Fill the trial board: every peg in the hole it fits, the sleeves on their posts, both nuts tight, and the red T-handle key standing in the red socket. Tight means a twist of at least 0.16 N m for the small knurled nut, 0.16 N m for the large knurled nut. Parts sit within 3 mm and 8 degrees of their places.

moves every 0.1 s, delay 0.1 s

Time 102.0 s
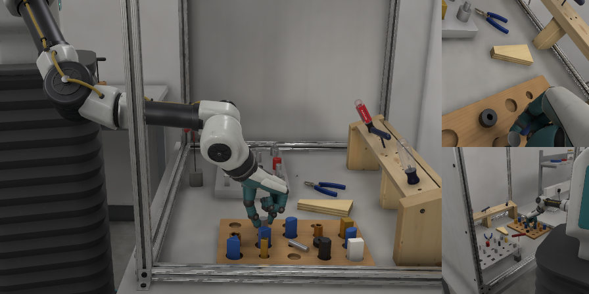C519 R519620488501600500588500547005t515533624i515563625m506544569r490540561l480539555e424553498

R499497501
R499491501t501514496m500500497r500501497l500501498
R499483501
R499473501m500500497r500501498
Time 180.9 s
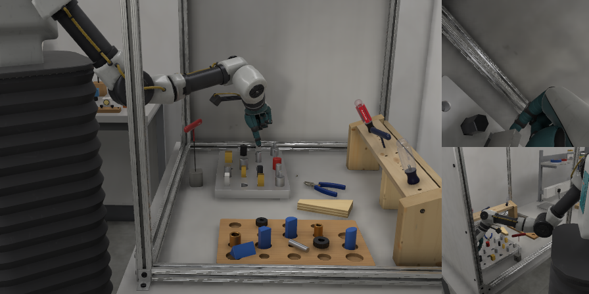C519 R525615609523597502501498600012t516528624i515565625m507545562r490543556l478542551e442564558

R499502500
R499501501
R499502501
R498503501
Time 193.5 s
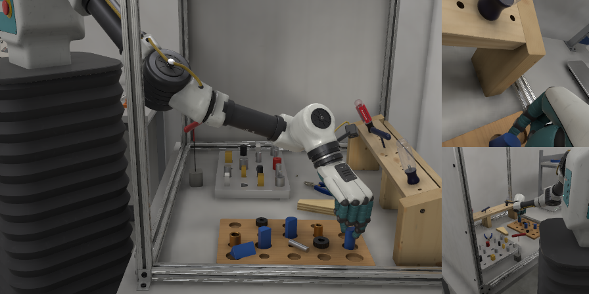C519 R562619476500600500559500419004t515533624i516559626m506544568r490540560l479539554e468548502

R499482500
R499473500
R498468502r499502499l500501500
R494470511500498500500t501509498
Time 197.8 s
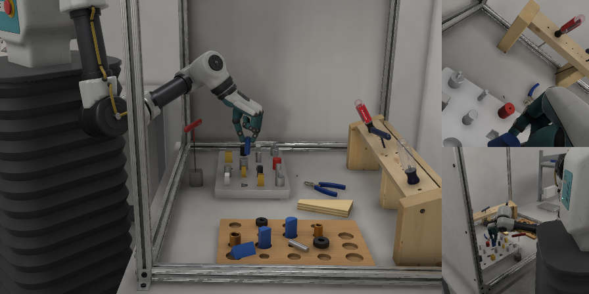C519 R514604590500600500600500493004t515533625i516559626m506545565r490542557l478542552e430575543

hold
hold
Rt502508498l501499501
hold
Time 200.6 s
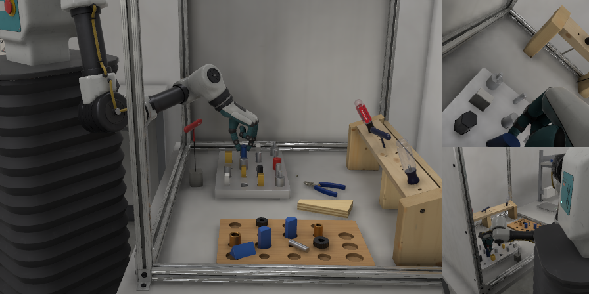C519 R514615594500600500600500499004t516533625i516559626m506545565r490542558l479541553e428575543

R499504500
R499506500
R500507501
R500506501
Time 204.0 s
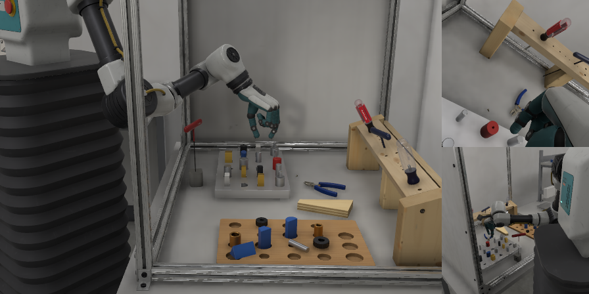C519 R530599575500600500597500477012t515528625i515566625m507543574r490540566l479539559e452560521

R519494474498509501500
R516501473497510501500
R516506470497512501500
R516509467496513502500
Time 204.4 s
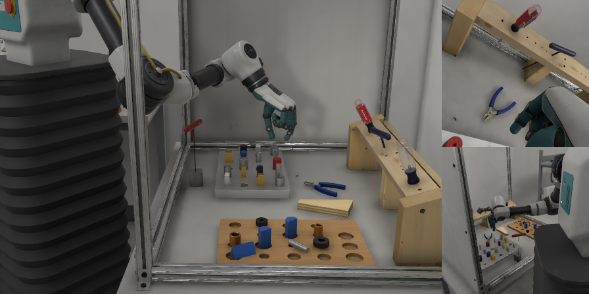C519 R538598563498600498593501463012t515528625i515566625m507543574r490540566l479539559e459552515

R518512463495514503500
R519513461495515503500
R520513460495516502500
R519512462495516502500
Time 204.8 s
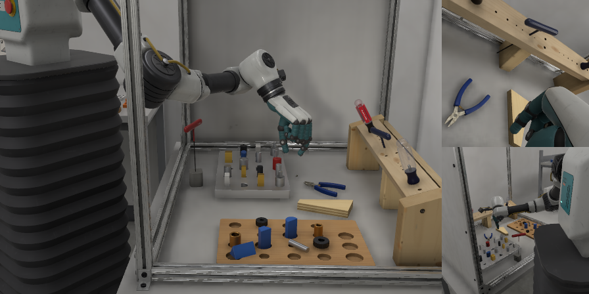C519 R545604547493599492583502445012t515528625i515566625m507543574r490540566l479539559e463549516

R516510467495514502500
R513508473496511502500
R509506480497508501500
R506504487498505500500
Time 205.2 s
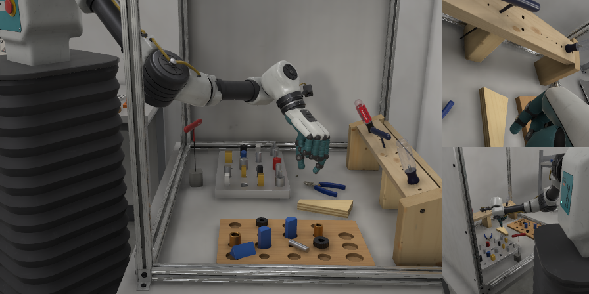C519 R552609533488599489571501430012t515528625i515566625m507543574r490540566l479539559e466551522

R502501493
R500499498
hold
hold
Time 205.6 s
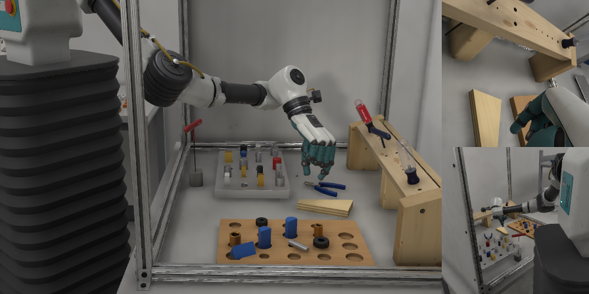C519 R553610530487598488569500428012t515528625i515566625m507543574r490540566l479539559e467551523

hold
hold
hold
R498498501
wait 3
B497499496
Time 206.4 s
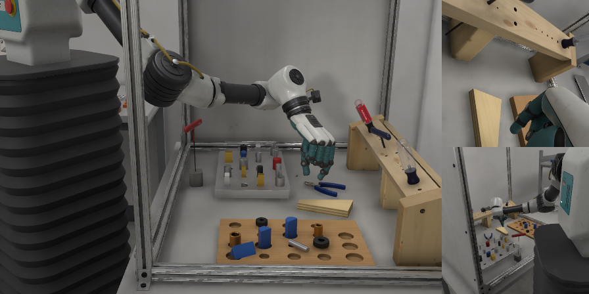C519 R553610530487598488569500428012t515528625i515566625m507543574r490540566l479539559e467551522

B489496485
B478492471
B469489461
B466488457
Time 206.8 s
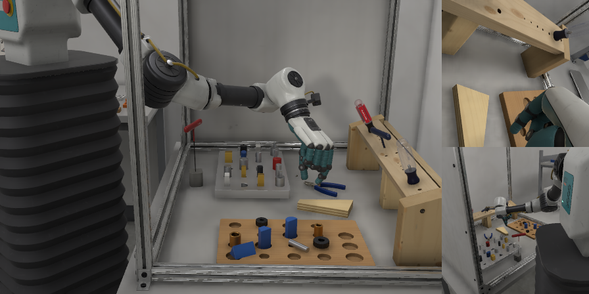C519 R547610516486598488565500424012t515528625i515566625m507543574r490540566l479539559e458551508

B470489461
B480493474
B491497488
hold
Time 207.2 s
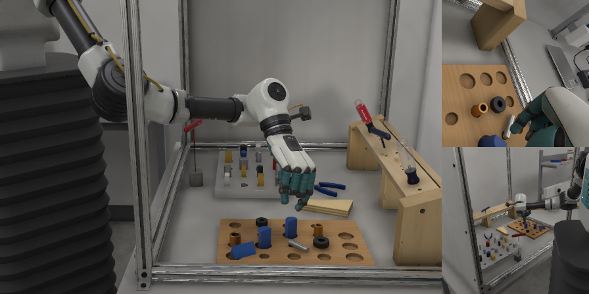C519 R532610487486599491557500418012t515528625i515566625m507543574r490540566l479539559e447551494

hold
hold
hold
hold
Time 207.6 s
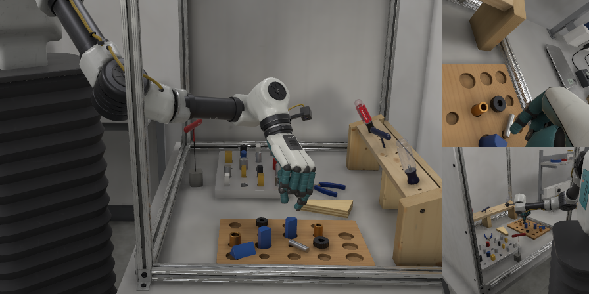C519 R534610490485598490557500418012t515528625i515566625m507543574r490540566l479539559e447551494

hold
hold
hold
hold
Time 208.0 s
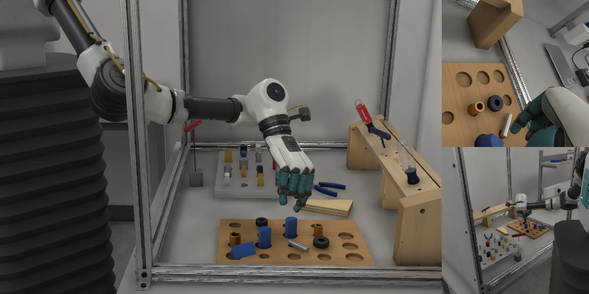C519 R533610489486598490557500418012t515528625i515566625m507543574r490540566l479539559e447551494

R500499501t500499500
R500504500t500498500i500501500
R500509500
R499512500
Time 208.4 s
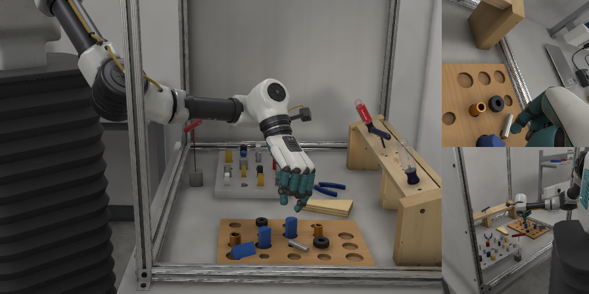C519 R534611489486598490557500418013t515527625i515567625m507543574r490540566l479539559e447552496

R499511500
R500510501
R499509501
R499508501
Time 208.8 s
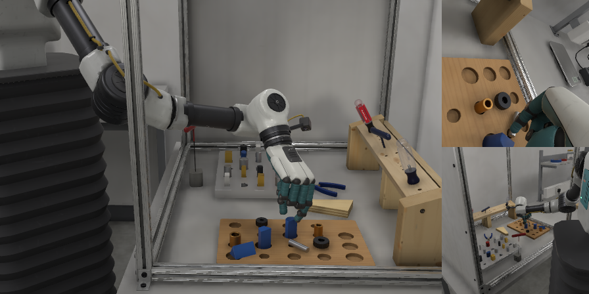C519 R534617489485598490557500418014t515526625i515567626m507543574r490540566l479539559e447555499

R499507501
R499504501
hold
hold
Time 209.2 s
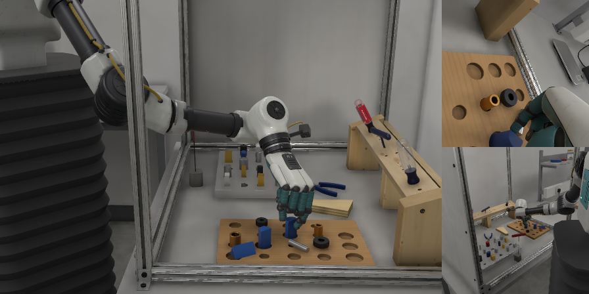C519 R534620489486598490557500418014t515526625i515567626m507543574r490540566l479539559e447556501

hold
hold
R499498500
R499497499
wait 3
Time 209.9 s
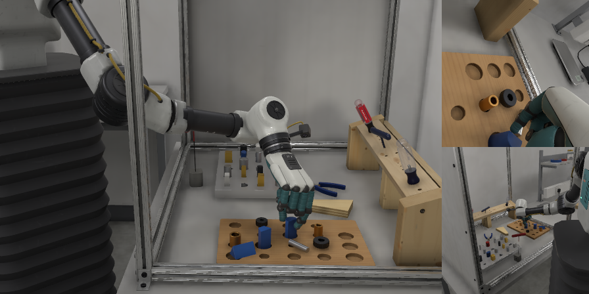C519 R534619488486598490557500418014t515526625i515567626m507543574r490540566l479539559e447555500

Rt500507500i500495500
hold
Ri500495500
Rt500506500i500494500
Rt500505500i500494500
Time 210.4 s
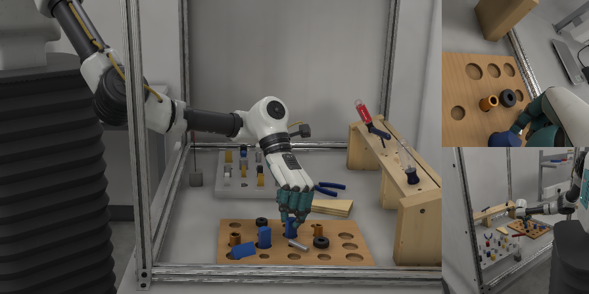C519 R534619488486598490557500418006t515532625i516563626m507543574r490540566l479539559e447555500

Rt500502499i500498499
Rt501507497i501494497m500500499r500500499l500500499
Rt501513496i502489496m500500497r500500497l501500497
Rt502516495i503486495
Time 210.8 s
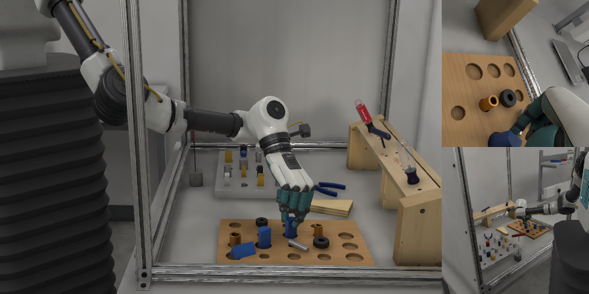C519 R534619488486598490557500418004t515533624i515561625m507543574r490540566l478539559e447555500

Rt501515495m500500497r500500497
Ri502486495m500500497r500500497l501501497
Rm500500497
Rm500500497r500500497
